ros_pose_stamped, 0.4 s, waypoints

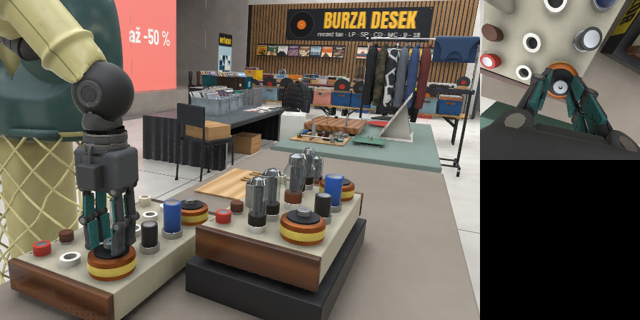R 600 -638 128, 0 0 -100, 100 -6 0, 36. Base. Camera 941 -1129 409, -25 94 -25, 96 27 4
pose: {position: {x: 0.6002, y: -0.6383, z: 0.1283}, orientation: {x: -0.726, y: -0.687, z: -0.001, w: 0.001}}
gripper: {position: 0.0363}
base: {forward: 0.0000, left: 0.0000, turn_left: 0.000}

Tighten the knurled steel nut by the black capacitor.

pose: {position: {x: 0.6001, y: -0.6385, z: 0.1283}, orientation: {x: -0.727, y: -0.686, z: -0.001, w: 0.001}}
base: {forward: 0.0001, left: 0.0001, turn_left: 0.000}
